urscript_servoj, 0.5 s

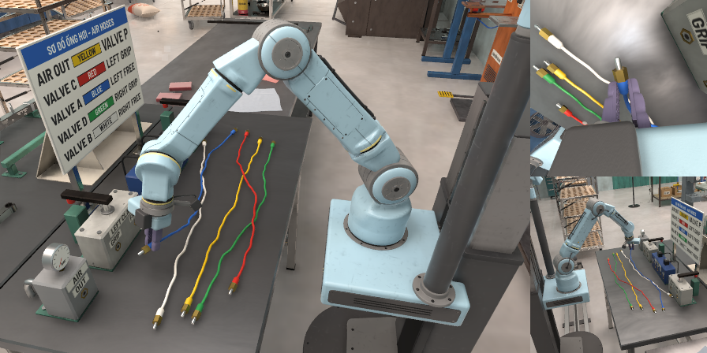R joints -16 36 11 101 -4 37 -50, 559 254 83, 13 23 -96, 87 -49 0, 13. Torso joints 505. Base. Camera 199 798 692, 16 -80 -58, -98 -20 0
servoj([-0.2857, 0.6226, 0.1856, 1.7603, -0.0710, 0.6376, -0.8726])
rq_move(211)
set_torso([0.505])
set_base([0.000, 0.000, 0.0000])

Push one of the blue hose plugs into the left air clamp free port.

servoj([-0.3166, 0.5972, 0.1220, 1.7856, -0.0426, 0.6126, -0.7533])
rq_move(254)
set_base([0.000, 0.000, -0.0001])
